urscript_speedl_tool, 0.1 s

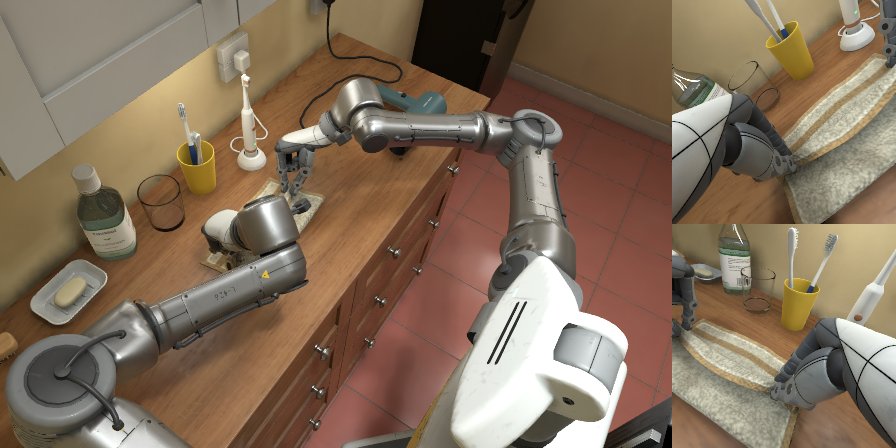R -46 831 713, -13 91 -39, -95 -1 31, 0, tips 17 41 135, 18 59 137, 7 48 68, -11 47 60. L -137 832 544, 1 100 0, 79 -1 -61, 0, tips 17 -44 135, 17 -62 136, 7 -49 67, -11 -47 60. Camera 877, 5 80 60, 100 -6 0

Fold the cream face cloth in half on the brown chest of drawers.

speedl(in_tool([-0.023, 0.073, 0.016, 0.00, 0.00, 0.00]), a=5) # right
rq_move(254) # right
set_thumb([0.000, 0.000, 0.000]) # right
set_index([0.000, 0.000, 0.000]) # right
set_middle([0.000, 0.000, 0.000]) # right
set_ring([0.000, 0.000, 0.000]) # right
speedl(in_tool([-0.011, -0.064, 0.027, 0.00, 0.00, 0.00]), a=5) # left
rq_move(255) # left
set_thumb([0.000, 0.000, 0.000]) # left
set_index([0.000, 0.000, 0.000]) # left
set_middle([0.000, 0.000, 0.000]) # left
set_ring([0.000, 0.000, 0.000]) # left
